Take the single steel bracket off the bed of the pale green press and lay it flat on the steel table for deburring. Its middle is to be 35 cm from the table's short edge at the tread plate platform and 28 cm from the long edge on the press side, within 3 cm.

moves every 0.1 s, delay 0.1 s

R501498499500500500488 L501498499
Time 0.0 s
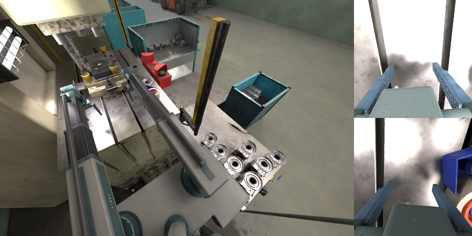C553 R419676430500600500584500555080e433613408 L347676382500600500583500555080e362613361

R493498501501499502500 L500498491500499500500
R481497504503496506500 L500498478500498500500
R470496507505494510500 L500498464499497499500
R463494510507493513500 L501498454499496499500
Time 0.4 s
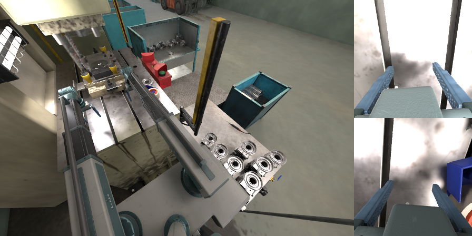C553 R412676432491600504581505559070e431613408 L347676373500600499582500558080e362613353

R462492514508492514500 L502498449499495499500
R466490518508492514500 L505498449499495499500
R477488525509494514500 L506498449499495499500
R492485533511496514500 L507498449499495499500
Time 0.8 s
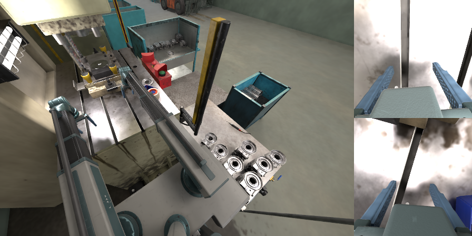C553 R398673439473595513573512568068e429613409 L348676354502600498578500563080e363613338

R507484539512498513500 L509498450499495500500
R520483542511499511500 L511498450498495500500
R528483542511500509500 L512498450498495499500
R532483542511501508500 L513498450499495499500
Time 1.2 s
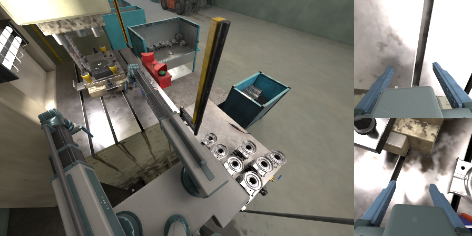C553 R404666460455584529568512572068e444613418 L352676329503600496572500570080e368613313

R533483538510501507500 L516498451499495499500
R535483536510502506500 L518498452498495498500
R536483535510502506500 L519498452498495499500
R537483534510502505500 L520498453499495499500
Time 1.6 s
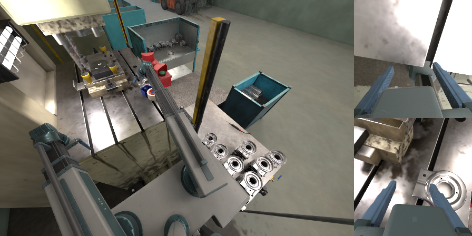C553 R420660476448574542569507572068e461613426 L359676307506600495566500575080e375613294

R539482533510503505500 L523498454499494499500
R540482532510503505500 L524498454499494499500
R535484527508503504500 L522498460499496499500
R528487520507503503500 L518498470499497499500
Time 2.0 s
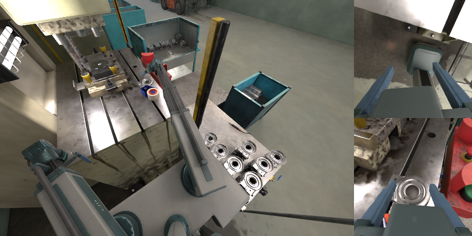C553 R435654489445565553571502570068e473613430 L368676290507600495560500580080e382613280

R516491511 L510498483499498499500
R506496503 L504498493
hold
R501498498
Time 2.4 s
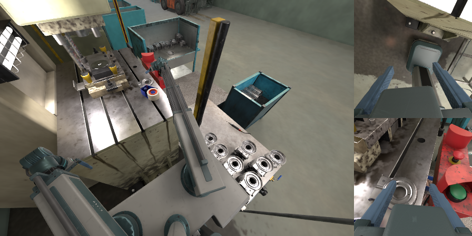C553 R440652493445561557572500569068e480613433 L371676284509599494559500581080e387613273

hold
hold
hold
L501499498
hold
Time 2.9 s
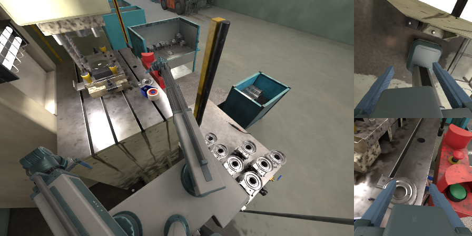C553 R441652493445561557573500569068e480613432 L371676284509599494559500581080e387613273

hold
hold
R500499499 L500501499
R500505499e499507500 L501506498e500507500
R501513499e499515500 L501514498e500515500
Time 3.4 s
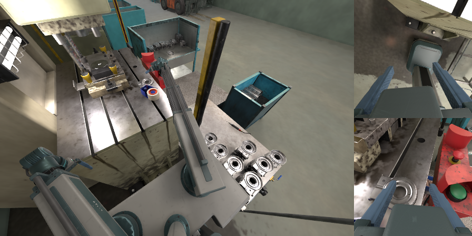C553 R440652493445561557573500569068e480613432 L371676284509599494559500581080e387613273

R501520499e499520501 L500521499e500520500
R501525499e498522501 L500526500e501522500
R500526499e498522502 L501528499e501522500
R501523499e499521501 L501526498e501521499
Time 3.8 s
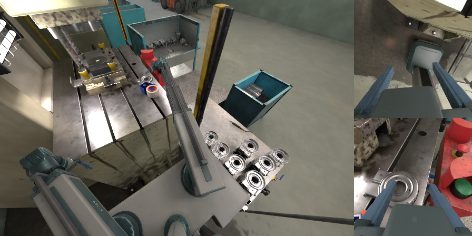C553 R440653493446563556572500569068e480613433 L372676283508600494559500581080e387613272

R501522499e499521500 L500526499e500521500
R501519499e500521499 L500523499e499521501
R500512499e501517498 L501516499e499517501
hold
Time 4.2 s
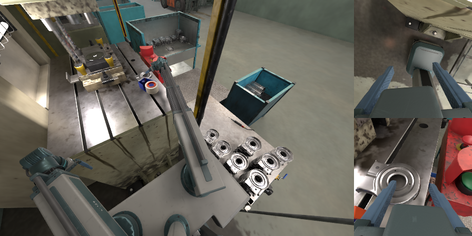C553 R441652493446562557573500569068e480612433 L372676283508599494559500581080e387612272

hold
hold
hold
hold
R492500506500500499500 L500499499
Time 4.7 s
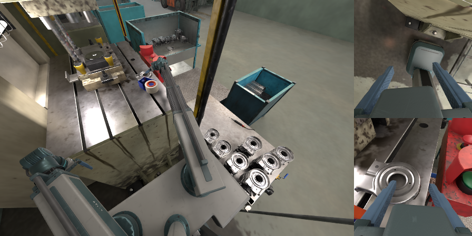C553 R440652493445561557573500569068e480613433 L372676283509599494559500581080e387613273

R485502514499500498500
R484504515498500497500
R488506510497500497500
R495509504495501496500
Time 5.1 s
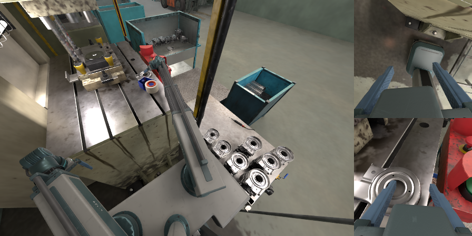C553 R435654499448564556572499569068e473613440 L372676283509599494559500581080e387613272

R500511500494501494500
R500510499495500495500
R500507498496500496500
R500504499497500497500
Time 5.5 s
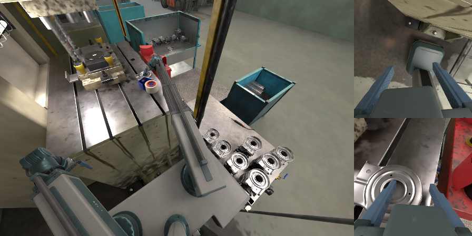C553 R434659500453572550573500568068e470613444 L372676283509599494559500581080e387613272

R501501499
R501499499
hold
R500498499500500500460
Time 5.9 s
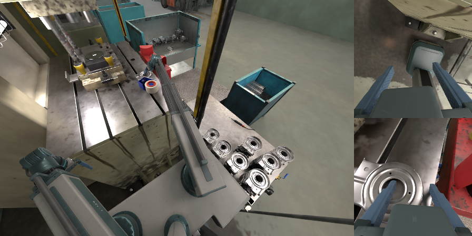C553 R434660500454574549573500568068e469613444 L372676283509599494559500581080e387613272

R500498499500500500460
R500498499500500500460
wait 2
R501498499500500500460
R500498499500500500460
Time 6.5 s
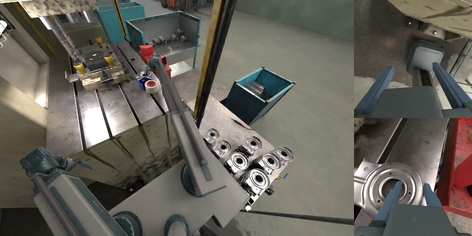C553 R434660500454574549573500568039e469613445 L372676283509599494559500581080e387613273

R499499500500500499490
R500499499500500499490
R500499499500500499490
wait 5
R500495499503499501500
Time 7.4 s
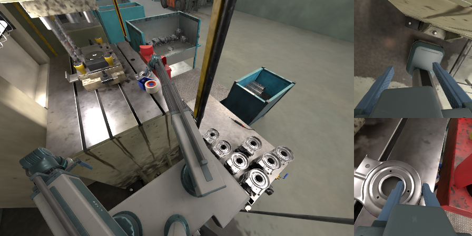C553 R434660500454574549573500568039e469613445 L371676284509599494559500581080e387613273

R499490499505499504500
R500483499507499506500
R500478498508500508500
R500478499508500509500
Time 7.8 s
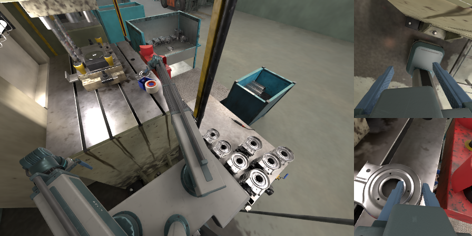C553 R434656499449567554572499569038e471613442 L372676283509599494559500581080e387613272

R500480500507500508500
R500483503504500508500
R499485505501499509500
R500482507500498512500
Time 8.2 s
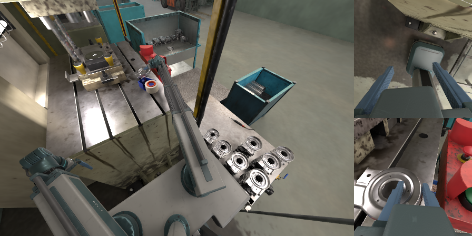C553 R433649501442556559572502569037e475613438 L372676283509599494559500581080e387613272

R502478505500497514500
R505475499501495515500
R507475493501495514500
R506478490501495511500
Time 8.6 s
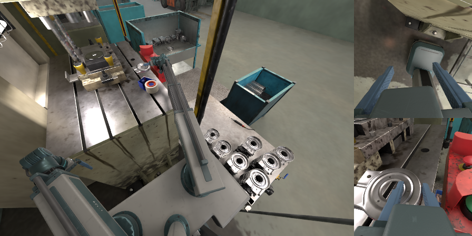C553 R435639502427540555565517574037e485613442 L372676283509599494559500581080e387613272

R504484490501496507500
R502490494501498504500
R500495496500499502490
R500498499500500500471
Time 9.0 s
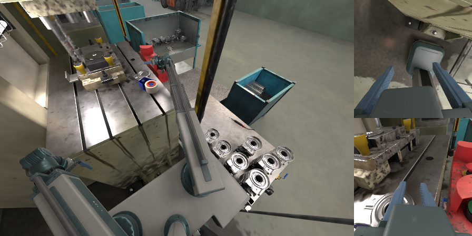C553 R436635499423534553561520576029e488613441 L372676283509599494559500581080e387613273

R500499499500500500500
hold
R501498499
R500498499
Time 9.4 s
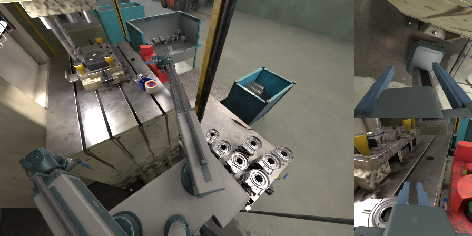C553 R436635499423535553561520576000e488613441 L372676283509599494559500581080e387613273

R500498498500500500540
R500501496500498498540
R499506494501496495540
R498511492501493492540
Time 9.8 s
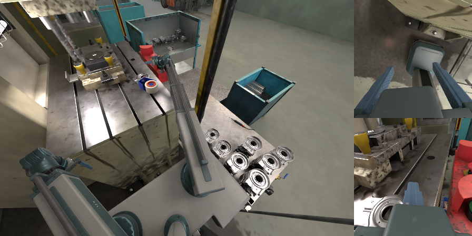C553 R435636499422536551560519578000e488613441 L372676283509599494559500581080e387613273

R498515489501491490540
R499516487502490488540
R500517486502490488532
R502517487500490488500
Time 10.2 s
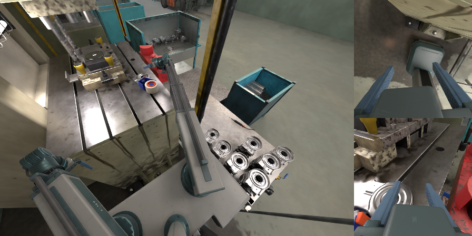C553 R434643494423548542551508586058e487613443 L372676283509599494559500581080e387613272

R503517487500490489500
R503514489500491490500
R503510491500493493500
R502505494500496496500
